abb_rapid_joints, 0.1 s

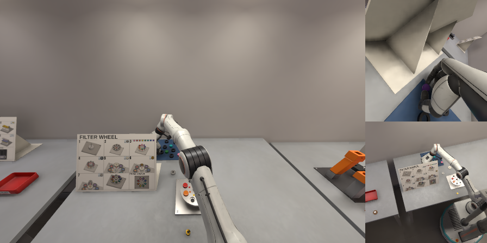R joints -19 54 46 8 97 -124, 682 360 4, 0 0 -100, -30 95 0, 9, tips 25 43 154, 25 86 156, 9 61 103, -14 57 91, -30 55 82. Torso joints 384. Base. Camera 34 155 629, 88 -2 -47, -3 -100 0
MoveAbsJ [-19.3,54.2,45.9,8.2,96.8,-124.1], vmax, fine, tool0;
g_MoveTo 9.3;
Set_thumb [24.5,43.1,153.9];
Set_index [25.2,85.9,155.7];
Set_middle [9.3,61.4,102.7];
Set_ring [-14.0,57.0,91.3];
Set_little [-30.2,55.4,82.4];
Set_torso [383.9];
Set_base [0.0,0.0,0.0];

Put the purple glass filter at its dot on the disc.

MoveAbsJ [-19.3,54.1,45.7,8.1,97.1,-124.0], vmax, fine, tool0;
g_MoveTo 0.0;
Set_thumb [24.5,48.1,152.9];
Set_index [25.2,81.9,154.7];
Set_middle [9.3,61.4,97.7];
Set_ring [-14.0,57.0,87.3];
Set_little [-29.2,56.4,78.4];
Set_base [0.1,-0.2,0.0];
